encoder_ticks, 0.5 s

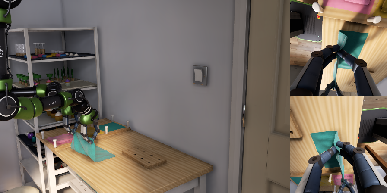R joints -21 -13 102 -14 -50 -154, 432 -104 895, 2 5 -100, -100 -1 -2, 0, tips 0 -8 146, 12 3 148, -12 3 148. L joints -27 -13 102 -22 -54 -138, 420 77 897, 2 -8 -100, 99 10 1, 0, tips 0 5 147, 12 -5 148, -12 -6 147. Torso joints 791. Base. Camera -136 -1302 1383, 59 78 -21, 80 -61 -3
1814,1903,3209,1890,1477,298,0,0,-8,146,12,3,148,-12,3,148,1740,1903,3212,1797,1431,476,0,0,5,147,12,-5,148,-12,-6,147,791,0,0,2048

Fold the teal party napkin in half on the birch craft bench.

1845,1980,3115,1935,1455,247,0,0,4,141,12,-7,143,-12,-6,143,1778,1975,3120,1847,1425,416,0,0,-7,140,12,5,143,-12,3,143,791,0,0,2048
